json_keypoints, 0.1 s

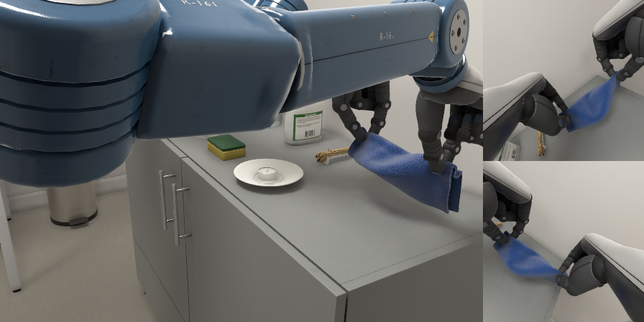R 745 -514 135, 17 11 -98, 97 12 19, 0, tips 22 55 175, 24 79 176, 9 64 89, -14 61 80, -31 59 72. L 747 -333 132, 19 -13 -97, -97 15 -20, 0, tips 22 -53 175, 23 -80 176, 10 -64 89, -14 -61 79, -31 -60 72. Camera 134 -970 412, 44 82 -37, 88 -47 0
{"right": {"points": [724.5, -527.0, 252.4, 735.5, -514.7, 133.1, 755.0, -512.3, 136.9], "thumb": [22.5, 54.8, 175.0], "index": [23.6, 78.6, 176.3], "middle": [9.3, 64.3, 89.3], "ring": [-14.1, 61.4, 79.5], "little": [-31.3, 59.3, 72.1]}, "left": {"points": [724.6, -317.3, 248.5, 737.2, -331.4, 129.6, 756.6, -334.4, 133.7], "thumb": [22.3, -53.3, 174.7], "index": [23.1, -79.8, 176.4], "middle": [9.6, -64.4, 89.0], "ring": [-14.1, -61.2, 79.2], "little": [-31.1, -59.5, 72.3]}}

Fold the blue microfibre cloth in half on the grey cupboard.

{"right": {"points": [723.2, -527.5, 252.4, 735.1, -515.4, 133.1, 754.6, -513.0, 137.0], "thumb": [22.8, 63.4, 172.2], "index": [24.7, 71.1, 174.2], "middle": [9.2, 64.4, 89.3], "ring": [-14.2, 61.7, 79.2], "little": [-30.8, 59.3, 72.0]}, "left": {"points": [723.8, -317.7, 248.7, 736.2, -331.7, 129.7, 755.5, -334.8, 133.8], "thumb": [22.3, -59.8, 172.5], "index": [24.4, -71.6, 173.4], "middle": [9.5, -64.5, 89.0], "ring": [-14.3, -61.7, 78.7], "little": [-30.2, -59.2, 72.2]}}
